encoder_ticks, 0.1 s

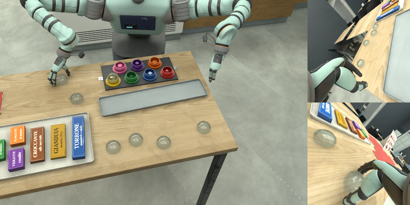R joints 126 100 -106 132 -147 96 -107, 518 -350 815, 0 0 -100, 77 -64 0, 72, tips 13 -3 104, 18 82 105, 4 82 106. L joints 135 100 -100 105 118 -69 38, 596 338 933, 0 0 -100, -97 26 0, 8, tips 13 -25 105, 13 -54 106, 5 -37 62. Torso joints 73. Base. Camera 1514 69 1822, -65 2 -76, -1 100 3
3483,3191,842,3552,376,3136,835,72,13,-3,104,18,82,105,4,82,106,3583,3184,913,3242,3387,1268,2480,8,13,-25,105,13,-54,106,5,-37,62,73,0,0,2048

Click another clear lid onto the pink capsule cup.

3483,3191,842,3552,376,3136,835,59,13,5,104,18,74,105,4,74,106,3583,3184,913,3242,3387,1268,2480,9,13,-25,105,13,-54,106,5,-37,62,73,0,0,2048
